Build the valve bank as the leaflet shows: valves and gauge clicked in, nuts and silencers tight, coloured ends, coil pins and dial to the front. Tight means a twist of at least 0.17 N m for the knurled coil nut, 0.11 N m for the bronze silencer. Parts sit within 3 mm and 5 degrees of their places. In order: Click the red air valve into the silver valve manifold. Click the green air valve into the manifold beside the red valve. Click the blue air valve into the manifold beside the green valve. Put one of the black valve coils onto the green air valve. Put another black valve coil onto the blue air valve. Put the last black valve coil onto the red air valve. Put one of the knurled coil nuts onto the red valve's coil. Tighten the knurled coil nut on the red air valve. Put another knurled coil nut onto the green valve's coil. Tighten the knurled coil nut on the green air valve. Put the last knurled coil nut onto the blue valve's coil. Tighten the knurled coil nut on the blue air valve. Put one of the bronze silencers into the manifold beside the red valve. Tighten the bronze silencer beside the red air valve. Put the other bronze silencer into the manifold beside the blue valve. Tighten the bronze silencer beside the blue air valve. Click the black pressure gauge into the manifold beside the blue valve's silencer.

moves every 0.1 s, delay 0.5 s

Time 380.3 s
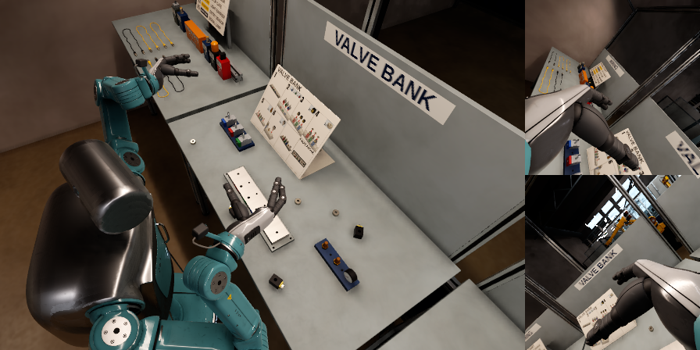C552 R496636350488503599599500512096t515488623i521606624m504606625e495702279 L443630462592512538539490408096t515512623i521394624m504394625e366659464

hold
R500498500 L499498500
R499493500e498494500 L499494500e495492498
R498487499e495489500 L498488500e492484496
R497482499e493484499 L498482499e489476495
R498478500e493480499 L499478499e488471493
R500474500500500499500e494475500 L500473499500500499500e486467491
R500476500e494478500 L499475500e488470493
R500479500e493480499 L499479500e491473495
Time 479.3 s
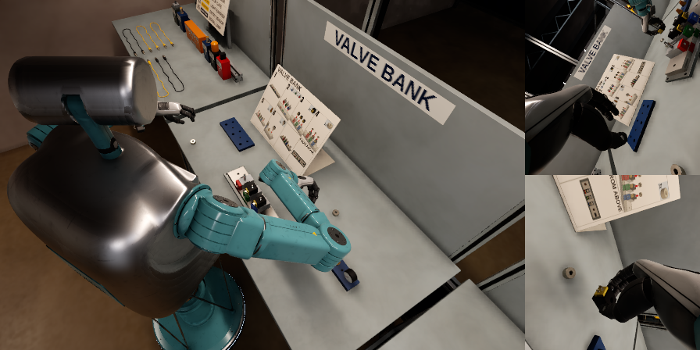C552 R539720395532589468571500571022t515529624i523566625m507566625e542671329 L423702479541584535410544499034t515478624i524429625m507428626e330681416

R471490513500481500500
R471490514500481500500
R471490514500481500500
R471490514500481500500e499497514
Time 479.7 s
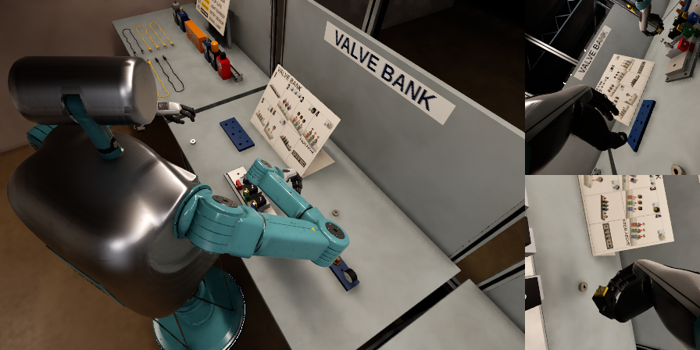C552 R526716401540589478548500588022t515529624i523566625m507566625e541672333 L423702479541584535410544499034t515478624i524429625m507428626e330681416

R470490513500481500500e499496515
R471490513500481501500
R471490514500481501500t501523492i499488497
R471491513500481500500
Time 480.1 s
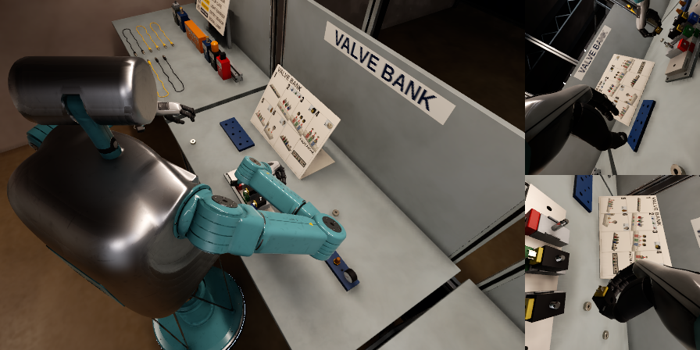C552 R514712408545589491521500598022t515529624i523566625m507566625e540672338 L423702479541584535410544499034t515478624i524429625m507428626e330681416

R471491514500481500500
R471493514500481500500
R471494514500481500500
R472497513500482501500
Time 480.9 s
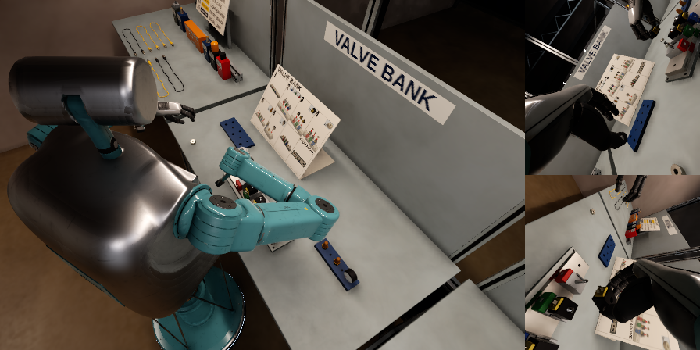C552 R489704420543589516465500594022t515529624i524566626m507566625e537670350 L423702479541584535410544499034t515478624i524429625m507428626e330681416

hold
R500501500
hold
hold
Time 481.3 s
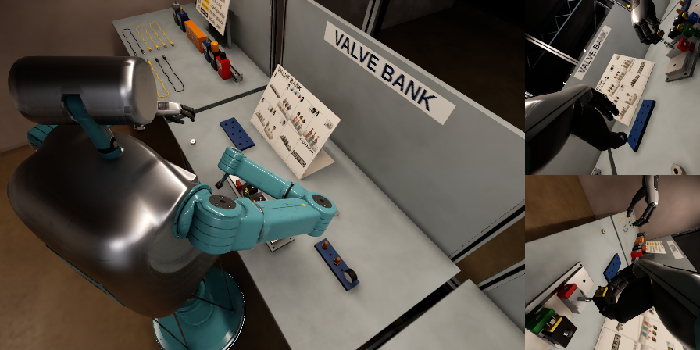C552 R483710423540589523450500587022t515529624i524566626m507566625e536670351 L423702479541584535410544499034t515478624i524429625m507428626e330680416

R500501499500499501500
R500503499
R500505499500499501500
R501505499
R501505499
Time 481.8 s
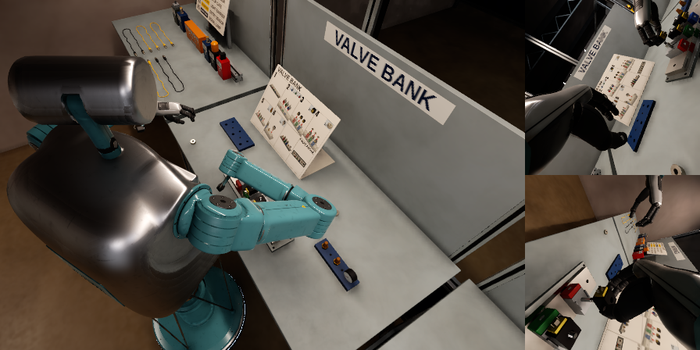C552 R483711423540589523450500587022t515529624i524566626m507566625e536670350 L423702479541584535410544499034t515478624i524429625m507428626e330681416

R500505500
R499506500
R499506500
R500506500
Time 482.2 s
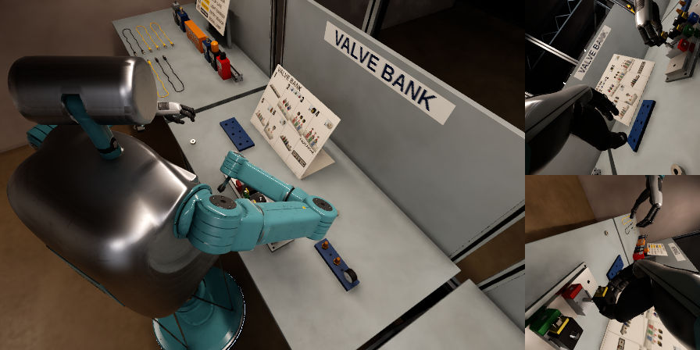C552 R483712423538589523449499586022t515529624i524566626m507566625e537671349 L423702479541584535410544499034t515478624i524429625m507428626e330681416

R500505500
R500505500
R500506500
R500506500
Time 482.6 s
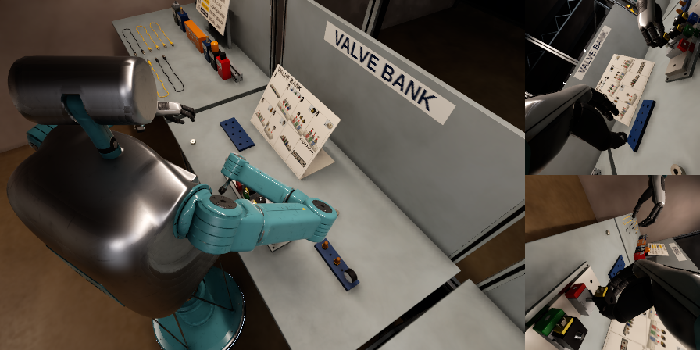C552 R483715422538590523449499586022t515529624i524566626m507566625e536672348 L423702479541584535410544499034t515478624i524429625m507428626e330681416

R500506500
R500505500
R500505500
R500506500
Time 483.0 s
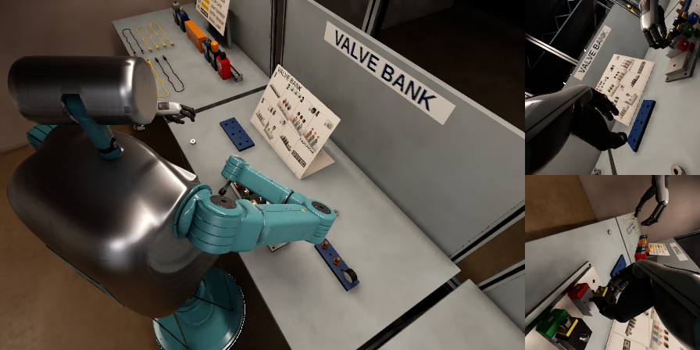C552 R483717422538590523449499586022t515529624i524566626m507566625e536673347 L423702479541584535410544499034t515478624i524429625m507428626e330681416

R500506500
R500505500
R500505500
hold
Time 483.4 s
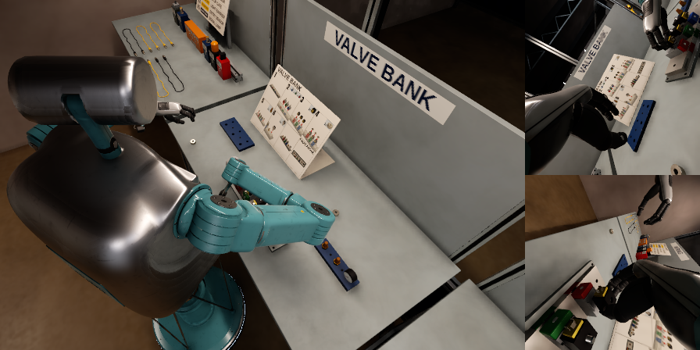C552 R483720422538589523449499586022t515529624i524566626m507566625e535674347 L423702479541584535410544499034t515478624i524429625m507428626e330681416

hold
Rt503522493
R500499500t501511498i499494499m499494498
Rt500499500i500501500m500500501
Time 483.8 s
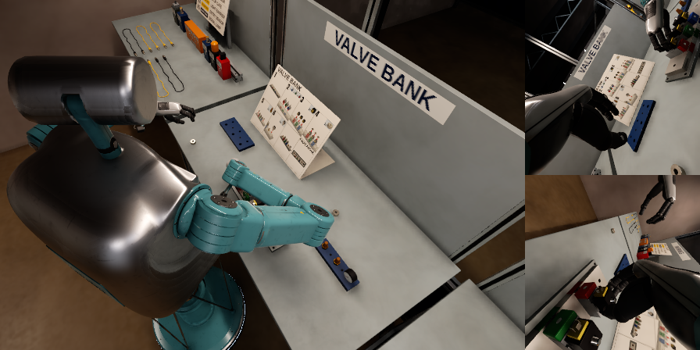C552 R483722422538590523449499586022t515529624i524566626m507566625e535675346 L423702479541584535410544499034t515478624i524429625m507428626e330681416

R500498500m500501500
Rt500499500i500502500m500502500
Rt500499500i500502500m500502499
Rt500497500i500503500m500503500
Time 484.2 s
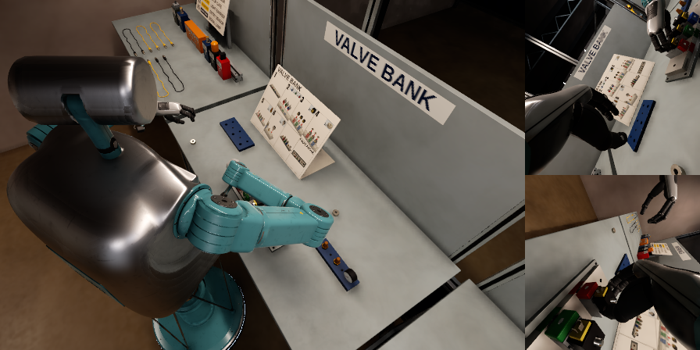C552 R483723422538590523449499586023t515528625i524566626m507566626e535675346 L423702479541584535410544499034t515478624i524429625m507428626e330681416

Rt500495500i500505500m500505500
Ri500503500m500503500
Rt500498500
hold
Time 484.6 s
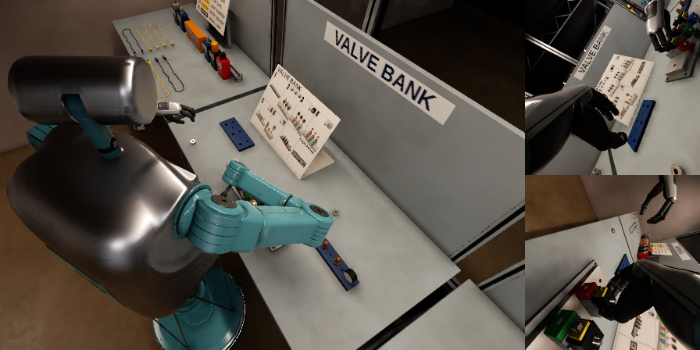C552 R483722422538590523449499586027t515526625i524568626m507568626e535675346 L423702479541584535410544499034t515478624i524429625m507428626e330681416

R500498500
R499492499
R499483499
R502472498499501501500
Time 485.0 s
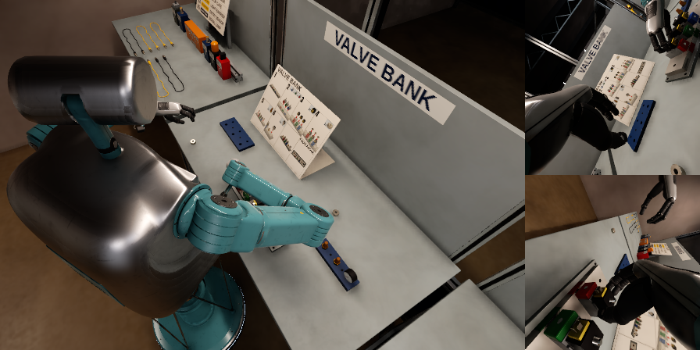C552 R483722422538590523449499586036t515521625i524572626m507572626e535675346 L423702479541584535410544499034t515478624i524429625m507428626e330681416

R508467496498501502500e513481503
R525479492497502504500
R541498488497503506500
R550510485497503507500
R551514485496503506500
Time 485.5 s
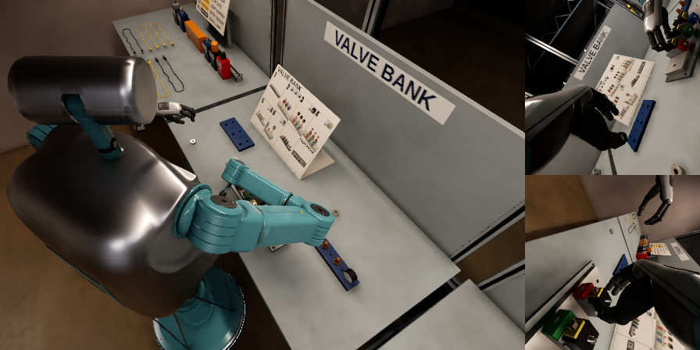C552 R483719422538589524449499586036t515522625i524572626m507572626e535674347 L423702479541584535410544499034t515478624i524429625m507428626e330681416

R550515486496502506500
R550516486497503507500t500501500i500499500
R550516486497503507500
R550516485497503506500m499499500
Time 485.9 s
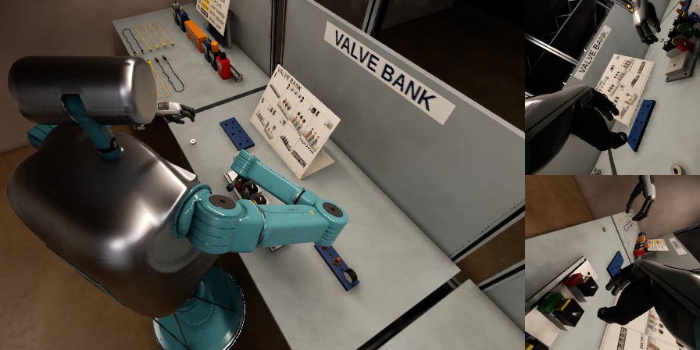C552 R492711419533592519451500587036t515522625i524572626m507572626e543666341 L423702479541584535410544499034t515478624i524429625m507428626e330681416

R550516486497503506500
R549517486497503507500
R550516486497503507500
R550515485497503506500
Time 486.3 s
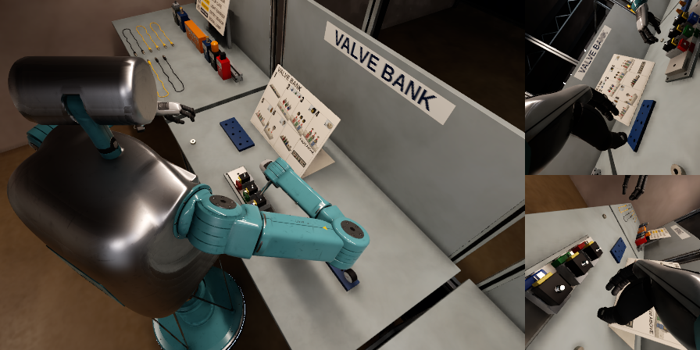C552 R514717413525596513455500589035t515522625i524572626m507572626e549657324 L423702479541584535410544499034t515478624i524429625m507428626e330681416

R550515485497502506500
R549514485497502507500t500501500i500499500
R547513485497502507500
R544511486498502506500
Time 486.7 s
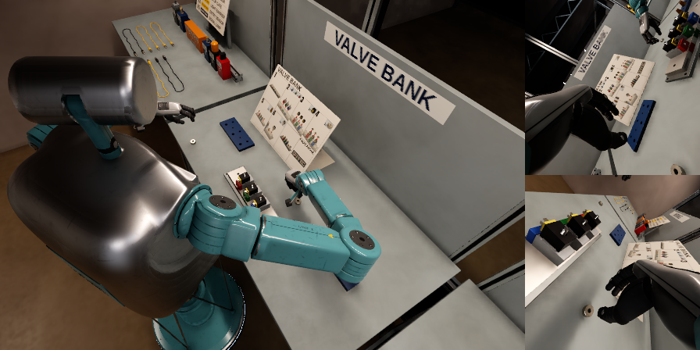C552 R535724407516598508459500591034t515522625i524571626m506571626e551651316 L423702479541584535410544499034t515478624i524429625m507428626e330681416

R534508489499502504500e499506510
R522505492
R511502496499501500500
hold
